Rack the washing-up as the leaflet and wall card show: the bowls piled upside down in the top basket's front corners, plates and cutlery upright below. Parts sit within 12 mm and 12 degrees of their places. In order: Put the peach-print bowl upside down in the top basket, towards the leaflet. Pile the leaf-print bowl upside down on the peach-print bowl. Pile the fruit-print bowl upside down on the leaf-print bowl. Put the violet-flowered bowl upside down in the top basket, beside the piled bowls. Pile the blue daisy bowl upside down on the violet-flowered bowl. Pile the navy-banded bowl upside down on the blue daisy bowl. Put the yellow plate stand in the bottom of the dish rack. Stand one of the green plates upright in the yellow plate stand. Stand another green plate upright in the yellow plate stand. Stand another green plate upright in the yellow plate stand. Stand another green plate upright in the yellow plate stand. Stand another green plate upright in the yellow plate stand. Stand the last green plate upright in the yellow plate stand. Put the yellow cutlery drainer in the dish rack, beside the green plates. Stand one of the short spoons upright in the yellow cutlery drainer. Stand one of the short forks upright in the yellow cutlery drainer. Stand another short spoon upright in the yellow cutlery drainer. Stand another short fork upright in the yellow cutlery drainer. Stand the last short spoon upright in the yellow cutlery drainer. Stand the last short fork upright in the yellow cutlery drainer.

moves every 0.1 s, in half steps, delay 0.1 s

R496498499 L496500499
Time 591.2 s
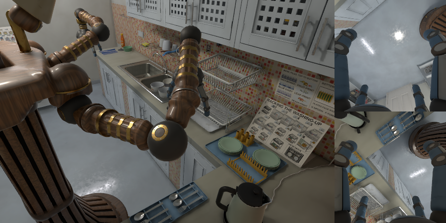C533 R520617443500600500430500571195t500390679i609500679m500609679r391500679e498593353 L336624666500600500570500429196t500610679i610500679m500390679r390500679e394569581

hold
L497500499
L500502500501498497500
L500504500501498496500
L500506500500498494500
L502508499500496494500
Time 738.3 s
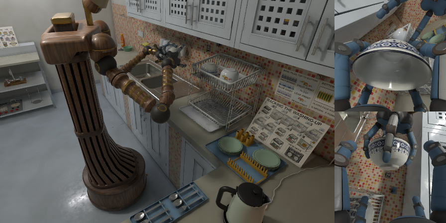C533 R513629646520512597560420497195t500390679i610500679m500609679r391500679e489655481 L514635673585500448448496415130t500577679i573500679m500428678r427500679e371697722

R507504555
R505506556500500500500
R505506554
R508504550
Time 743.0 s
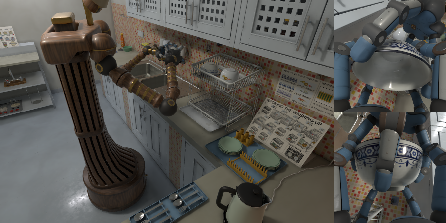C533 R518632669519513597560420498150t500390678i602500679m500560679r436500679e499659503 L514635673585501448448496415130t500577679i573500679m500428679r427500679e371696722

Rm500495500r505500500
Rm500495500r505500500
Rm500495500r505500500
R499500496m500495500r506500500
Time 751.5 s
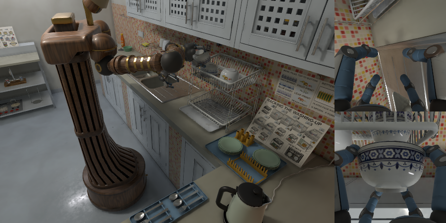C533 R565618628581529551479432571123t500401677i600505679m501543679r461505679e504585488 L513707704577561518475555420080t500549679i550500679m500450679r451500679e366689731

R551504528e519512536 L477458555521492471500t500488500i489500500m500512500r512500500
R546508528499500503500 L475452549521496469500t500489500i489500500m500511500r512500500
R540510528496500506500 L471444544521498469500t500489500i489500500m500511500r512500500
R536512523495500508500 L469442537519498472500t500490500i489500500m500512500r511500500e438494488
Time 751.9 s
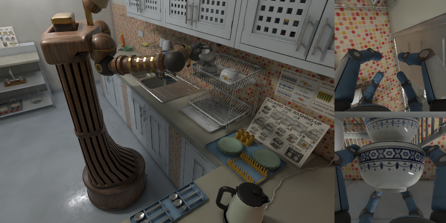C533 R576621634580531551481433572123t500401677i600505679m501543679r461505679e507586496 L509696716588539529492571430052t500535679i537500679m500464679r465500679e350690727

R531520521492500513500i467505503r526497488 L477464519511498483500t500496500i495500500m500505500r506500500e466490500
R528526518489500517500 L491488503t500496500i495500500m500505500r504500500e492498501
R522528513488500519500 Li497500499m500503499r503500499e504504499
R516530509487500522500 L499498498499500498500t500493497i491500496m500510496r510500495
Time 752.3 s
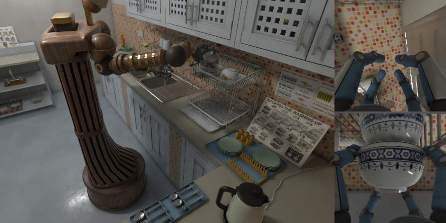C533 R583628639576544548489437577122t500401677i600506679m501543679r461505679e509581504 L506691718590531531498574433038t500528679i530500679m500471679r472500679e345689727

R508528504487500522500 Lt500499499i499500499m500501499r502500499
R501528502488500519500e502470533 L497498497t500495498i493500497m500507497r508500497
R500526500489500517500 Lt500503502i503500503m500497503r495500503
R500524500491498512500 Lt500499500i499500500m500502500r501500500
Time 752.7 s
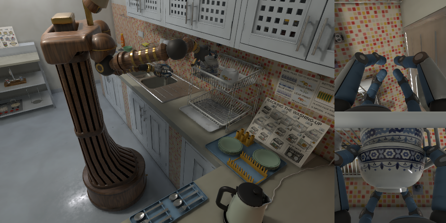C533 R584635640568559543498443582122t500401677i600506679m501543679r461505679e510575510 L506691718590530531498574433029t500524677i525500676m500476677r478500677e345689727

R500522500499500503500 Lt500503501i503500502m500496502r494500502
R499518498505500496500 Lt500502501
R497508497m506465482r526498488
R496500495501500497500
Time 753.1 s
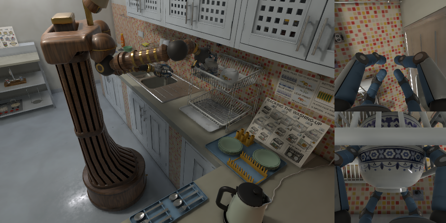C533 R585640640568559544497442582122t500401677i600506679m501543679r461505679e511578510 L506691718590530531498574433035t500528679i527500678m500473678r473500678e345689727

hold
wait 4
R499496496
hold
hold
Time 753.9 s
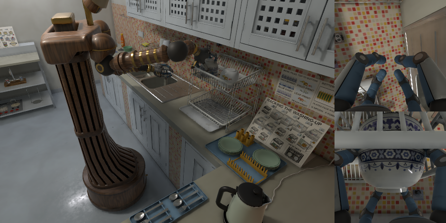C533 R584639640568559544497442582123t500401677i601506678m501543679r461506679e511579510 L506691718590530531498574433036t500528679i527500678m500473678r472500679e345689727

Rt500521504i476502503m504472488r519499492
Rt500507502i492501502m502490497r507500498
R497496499t500499500i501500500m500501500r499500500
Rm500501500r499500500
Rt500499500i501500501m500502500r498500500
Rt500498500i501500501m500502500r498500500
Rt500498500i504499501m500507500r493499500
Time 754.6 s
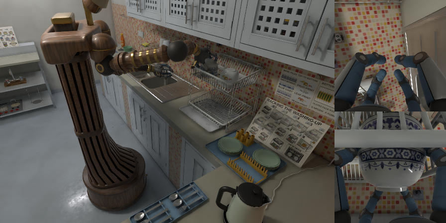C533 R585639640568559544497442582128t500398677i605506678m501545679r459506680e511579510 L506691718590530531498574433036t500528679i527500678m500473678r472500679e345689727

Rt500498500i506497500m500517499r482497499
Rt500496501i505495500m499526499r473496499
Rt500493501i502496500m499533499r466496499
Rt500494502m499536500r464497500
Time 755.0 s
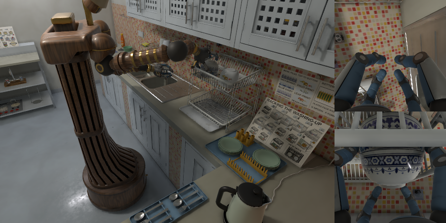C533 R584639640568558544497442582151t500394677i611502678m500564679r439503679e511579510 L506691718590530531498574433036t500528679i527500678m500473678r472500679e345689727

Rt500497501i499499500m500537500r463498500
R497498497m500529500r468499500
Rm500517499
Ri500499500
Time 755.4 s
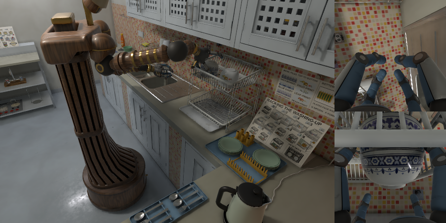C533 R584639640568559544497442582195t500390679i610501679m500607679r395500680e511579510 L506691718590530531498574433036t500528679i527500678m500473678r472500679e345689727

hold
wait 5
R497498499
R497496499
R488482491e496484499
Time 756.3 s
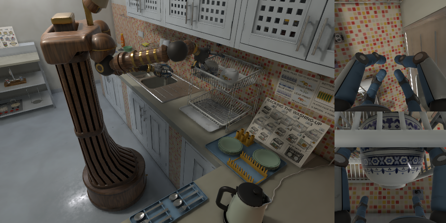C533 R584639640568559544497442582195t500390678i610500679m500610679r390500679e511578510 L506691718590530531498574433036t500528679i527500678m500473678r472500679e345689727

R477466485e488470491
R470456481501500497500
R467452480502500495500
R465454479504500494500e488492472
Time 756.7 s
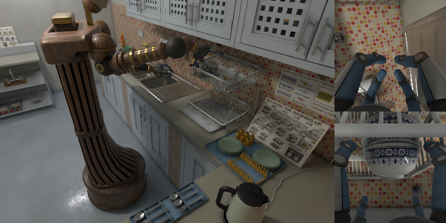C533 R580632637569557544496442581195t500390678i610500679m500610679r391500679e507572505 L506691718590530531498574433036t500528679i527500678m500473678r472500679e345689727

R460462476504500494500e493520464
R453474470504500494500e493526458
R446484462502500495500
R438490459502500495500
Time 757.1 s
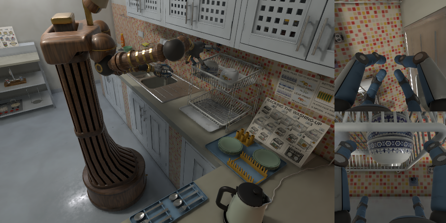C533 R570624632572553546494440580195t500390678i610500679m500610679r391500679e504574496 L506691718590530531498574433036t500528679i527500678m500473678r472500679e345689727

R436496457
R439498461501500497500e479498459
R443500461e478494463
R447498464e479494465
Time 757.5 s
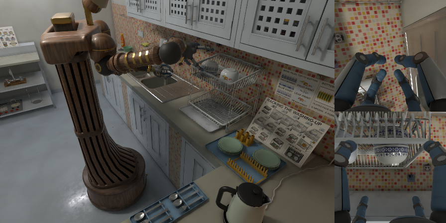C533 R557623623573550546492439579195t500390678i610500679m500610679r391500679e499574486 L506691718590530531498574433036t500528679i527500678m500473678r472500679e345689727

R450496467e480492469
R453494470e480490475
R458492473e481488477
R460490476
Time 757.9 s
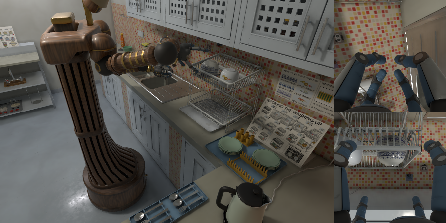C533 R546622616573550546492439579195t500390678i610500679m500610679r391500679e494572480 L506691718590530531498574433036t500528679i527500678m500473678r472500679e345689727

R462490478499500503500
R476494485
hold
hold
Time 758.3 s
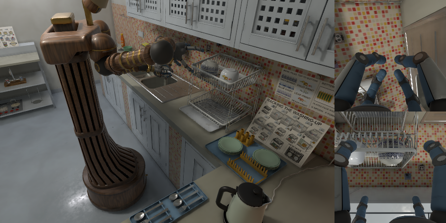C533 R540621612573551546493439579195t500390678i610500679m500610679r391500679e492570477 L506691718590530531498574433036t500528679i527500678m500473678r472500679e345689727

hold
hold
L497498499
R514498510
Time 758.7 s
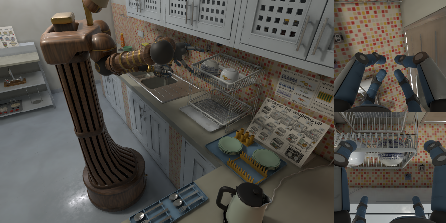C533 R540621612572551546493439579195t500390678i610500679m500610679r391500679e492570477 L506691718590530531498574433036t500528679i527500678m500473678r472500679e345689727

R544500529e524504532
R565502544498500501500e532500548
R569502549496498501500e534504553
R566504548e532506552
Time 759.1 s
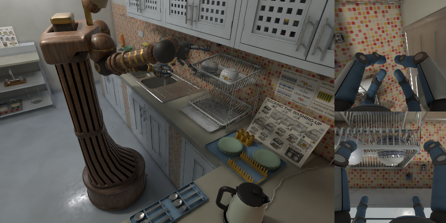C533 R551622619572552545493440580195t500390678i610500679m500610679r391500679e498571486 L506691718590530531498574433036t500528679i527500678m500473678r472500679e345689727

R567504544499500503500
R564506541497500503500
R559510538496500501500
R548518534496500501500e525514546
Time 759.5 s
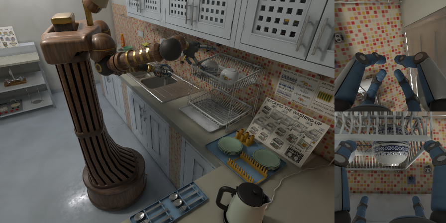C533 R567624629571555544494442581195t500390678i610500679m500610679r391500679e504573497 L506691718590530531498574433036t500528679i527500678m500473678r472500679e345689727

R540524528e521514539
R533526522498500501500
R530528517499500503500
R524530513498500505500
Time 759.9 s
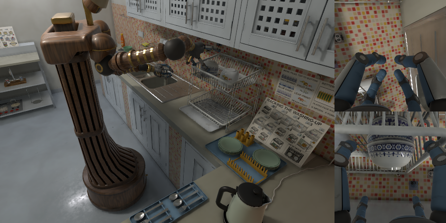C533 R576629636570557543495444583195t500390678i610500679m500610679r391500679e508576504 L506691718590530531498574433036t500528679i527500678m500473678r472500679e345689727

R521530510496500506500
R521528510494500506500
R521522510493500511500e510500533
R519516510492500513500e507490538
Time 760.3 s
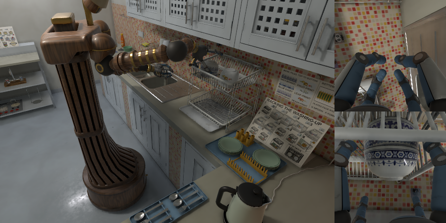C533 R581637639566563541498447585195t500390678i610500679m500610679r391500679e510577510 L506691718590530531498574433036t500528679i527500678m500473678r472500679e345689727

R516514509490500514500
R516514509490502514500
R517508511490502514500
R513506512492500513500
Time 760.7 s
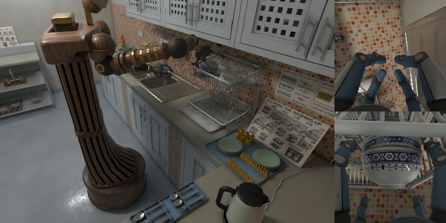C533 R585641641559572536504453588195t500390678i610500679m500610679r391500679e512576519 L506691718590530531498574433036t500528679i527500678m500473678r472500679e345689727

R510506509495500510500
R506504504498500505500
hold
R497500497
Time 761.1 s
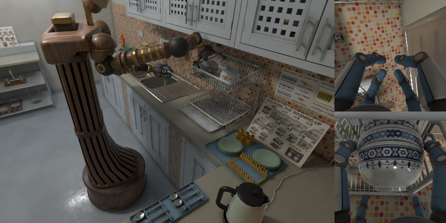C533 R588642643554577533507457590195t500390678i610500679m500610679r391500679e513577522 L506691718590530531498574433036t500528679i527500678m500473678r472500679e345689727

Rt500504501i496500501m500497500r502500500
Rt500506501i494500501m500495500r505500500
Rt500506500i495500500
Rt500504500i496500500m500496500r504500500
Rt500498500i501500500m500496500r503500500
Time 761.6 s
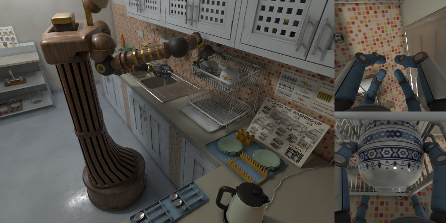C533 R587642643554577533507457590188t500395679i606500679m500603679r397500680e513577522 L506691718590530531498574433036t500528679i527500678m500473678r472500679e345689727

Rm500496499r504500499
R499496496m500496499
Rm500496500r503500499
R497498497m500494500r505500500
Rm500494500r506500500
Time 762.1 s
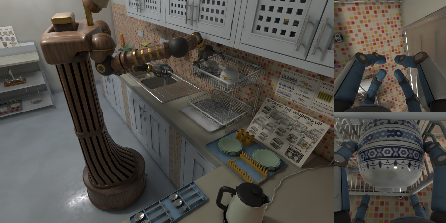C533 R587642643554577533507457590185t500392679i607500679m500597679r402500679e513577522 L506691718590530531498574433036t500528679i527500678m500473678r472500679e345689727

Rm500495500r506500500
Rm500494500r505500500
Rm500494500r506500500
Rm500494500r506500500
R497498499m500494500r506500500
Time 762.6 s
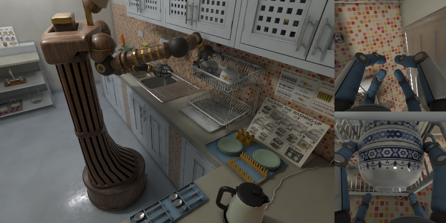C533 R587642643554577533507457590176t500393679i607500679m500588679r411500679e513577522 L506691718590530531498574433036t500528679i527500678m500473678r472500679e345689727

Rm500494500r506500500
Rm500494500r506500500
R497498497m500494500r506500500
Rm500494501r506500501
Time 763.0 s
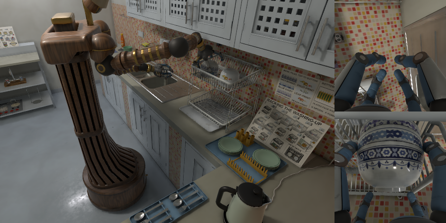C533 R587642643554577533507457590169t500393679i607500679m500582678r417500678e513577522 L506691718590530531498574433036t500528679i527500678m500473678r472500679e345689727

Rm500494501r506500501
Rm500495500r505500500
Rm500495500r504500500
Rm500496500r504500500
Rm500495500r505500500
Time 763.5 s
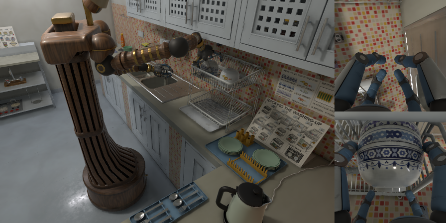C533 R587642643554577533507457590162t500393679i607500679m500574679r424500679e513577522 L506691718590530531498574433036t500528679i527500678m500473678r472500679e345689727

R499498498m500495500r505500500
Rm500495500r505500500
R499498496m500495500r505500500
R499498496m500495500r505500500
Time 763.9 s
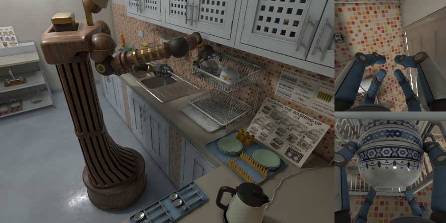C533 R587642643554577533507457590157t500393679i607500679m500569679r430500679e513577522 L506691718590530531498574433036t500528679i527500678m500473678r472500679e345689727

Rm500495500r505500500
R499500498m500495500r505500500
Rm500495500r505500500
Rm500495500r505500500
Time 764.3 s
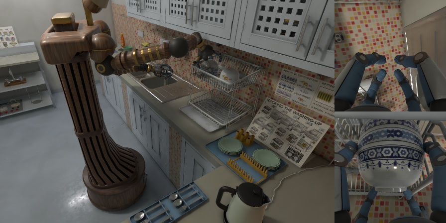C533 R588642643554577533507457590151t500392679i607500679m500563679r435500679e513577522 L506691718590530531498574433036t500528679i527500678m500473678r472500679e345689727

Rm500495500r505500500
Rm500495500r505500500
Rm500495500r505500500
Rm500494500r505500500
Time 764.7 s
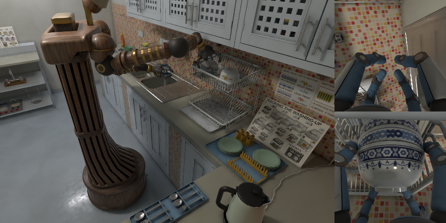C533 R588642643554577533507457590146t500392679i607500679m500558679r441500679e513577522 L506691718590530531498574433036t500528679i527500678m500473678r472500679e345689727

Rm500494500r506500500
Rm500494500r506500500
Rm500494500r506500500
Rm500494500r506500500
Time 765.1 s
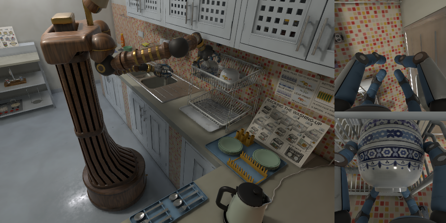C533 R588642643554577533507457590139t500392679i607500679m500551679r447500679e513577522 L506691718590530531498574433036t500528679i527500678m500473678r472500679e345689727

Rm500494500r506500500
Rm500494500r506500500
Rm500494500r506500500
Rm500498500r506500500
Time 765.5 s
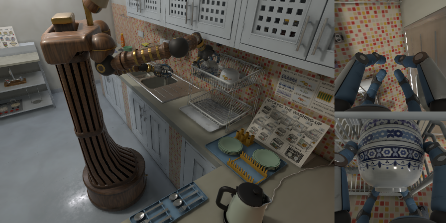C533 R588642643554577533507457590133t500392679i607500679m500545679r454500679e513577522 L506691718590530531498574433036t500528679i527500678m500473678r472500679e345689727

Rm500500499r506500500
Rt500508501i498500501m500496499r503500499
Rt500521501i488500503m500487496r511500496
Rt500526501i478500505m500479493r518500492
R497498497t500529501i469499506m500472489r525499489
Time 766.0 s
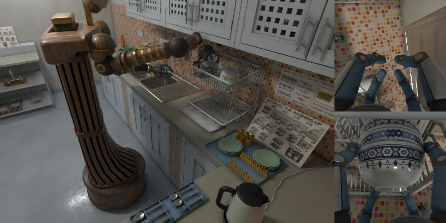C533 R588642643554577533507457590126t500399679i606501679m500544679r458501679e513577522 L506691718590530531498574433036t500528679i527500678m500473678r472500679e345689727

R497496499501500497500t500527502i467498505m500470487r526498489e499496504
R497494499i467496505m500469486
R496492495504502494500m500470487r524497490
R492492490509502490500m501471487
